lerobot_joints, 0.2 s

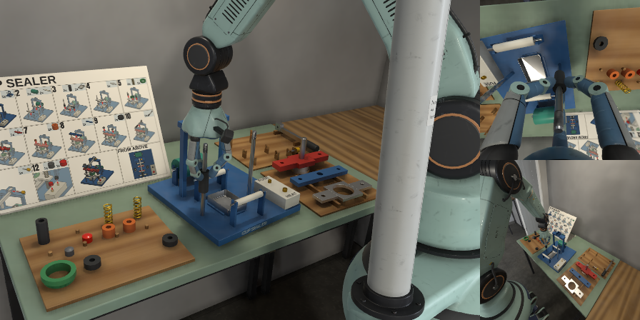R joints -22 24 114 -5 35 -28, 396 170 131, -1 0 -100, 58 81 -1, 16, tips 0 -16 146, 14 8 146, -13 7 146. Torso joints 280. Base. Camera -325 650 571, 71 -57 -43, -60 -80 7
{"j1.pos": -22.4, "j2.pos": 24.4, "j3.pos": 114.0, "j4.pos": -4.9, "j5.pos": 35.1, "j6.pos": -28.1, "grip.pos": 11, "thumb_x.pos": 0.0, "thumb_y.pos": -16.4, "thumb_z.pos": 146.3, "index_x.pos": 14.0, "index_y.pos": 7.8, "index_z.pos": 146.4, "middle_x.pos": -13.1, "middle_y.pos": 7.5, "middle_z.pos": 146.5, "t1.pos": 280.0, "forward.pos": 0.0, "left.pos": 0.0, "turn_left.pos": 0.0}

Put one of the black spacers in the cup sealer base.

{"j1.pos": -22.3, "j2.pos": 25.8, "j3.pos": 114.3, "j4.pos": -5.1, "j5.pos": 33.3, "j6.pos": -27.9, "grip.pos": 1, "thumb_x.pos": 0.0, "thumb_y.pos": -5.4, "thumb_z.pos": 141.7, "index_x.pos": 1.8, "index_y.pos": 0.1, "index_z.pos": 140.1, "middle_x.pos": -0.8, "middle_y.pos": -1.1, "middle_z.pos": 139.5, "t1.pos": 280.0, "forward.pos": -0.2, "left.pos": 0.0, "turn_left.pos": 0.0}
